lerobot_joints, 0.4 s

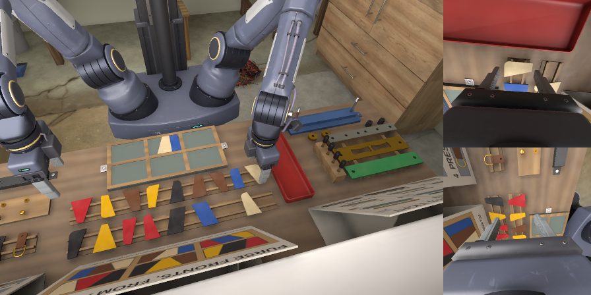R joints 8 14 5 95 -22 72 -86, 435 -302 161, 0 0 -100, -100 0 0, 75. L joints 8 30 19 108 -37 53 -56, 436 185 34, -1 0 -100, 100 0 -1, 75. Torso joints 380. Camera 847 -46 674, -61 18 -77, 26 97 2
{"right_j1.pos": 8.2, "right_j2.pos": 13.6, "right_j3.pos": 5.4, "right_j4.pos": 95.3, "right_j5.pos": -22.2, "right_j6.pos": 71.6, "right_j7.pos": -85.7, "right_grip.pos": 68, "left_j1.pos": 8.3, "left_j2.pos": 30.1, "left_j3.pos": 18.9, "left_j4.pos": 107.7, "left_j5.pos": -37.3, "left_j6.pos": 53.4, "left_j7.pos": -56.2, "left_grip.pos": 68, "t1.pos": 379.9}

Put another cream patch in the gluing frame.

{"right_j1.pos": 8.2, "right_j2.pos": 13.6, "right_j3.pos": 5.3, "right_j4.pos": 95.3, "right_j5.pos": -22.2, "right_j6.pos": 71.6, "right_j7.pos": -85.7, "right_grip.pos": 68, "left_j1.pos": 8.3, "left_j2.pos": 32.6, "left_j3.pos": 17.5, "left_j4.pos": 108.3, "left_j5.pos": -39.3, "left_j6.pos": 50.4, "left_j7.pos": -54.7, "left_grip.pos": 68, "t1.pos": 379.9}
